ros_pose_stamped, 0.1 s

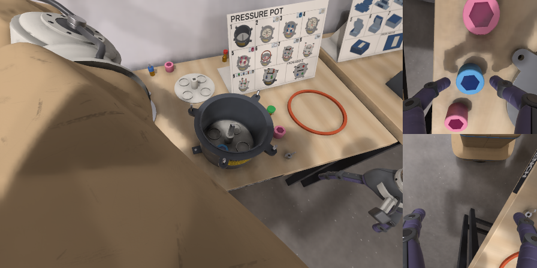R 398 -93 128, 0 0 -100, 0 100 0, 126, tips 0 -74 146, 0 74 147. L -137 657 35, 0 -1 -100, 99 -14 0, 57, tips 0 37 146, 0 -37 146. Base. Head 55 60. Camera 56 58 582, 29 41 -87, 82 -57 0
right_pose: {position: {x: 0.3980, y: -0.0933, z: 0.1282}, orientation: {x: 0.000, y: -1.000, z: 0.001, w: 0.001}}
right_gripper: {position: 0.1261}
right_thumb: {thumb_x: 0.0000, thumb_y: -0.0744, thumb_z: 0.1461}
right_index: {index_x: 0.0000, index_y: 0.0736, index_z: 0.1467}
left_pose: {position: {x: -0.1371, y: 0.6573, z: 0.0352}, orientation: {x: 0.755, y: 0.656, z: -0.003, w: 0.002}}
left_gripper: {position: 0.0573}
left_thumb: {thumb_x: 0.0000, thumb_y: 0.0371, thumb_z: 0.1455}
left_index: {index_x: 0.0000, index_y: -0.0367, index_z: 0.1464}
base: {forward: 0.0000, left: 0.0000, turn_left: 0.000}
head: {pan: 0.959, tilt: 1.046}

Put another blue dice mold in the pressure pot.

right_pose: {position: {x: 0.3981, y: -0.0931, z: 0.1277}, orientation: {x: 0.000, y: -1.000, z: 0.000, w: 0.000}}
left_pose: {position: {x: -0.1371, y: 0.6574, z: 0.0277}, orientation: {x: 0.755, y: 0.656, z: -0.003, w: 0.000}}
left_thumb: {thumb_x: 0.0000, thumb_y: 0.0374, thumb_z: 0.1455}
left_index: {index_x: 0.0000, index_y: -0.0365, index_z: 0.1465}
base: {forward: 0.0000, left: 0.0001, turn_left: 0.000}
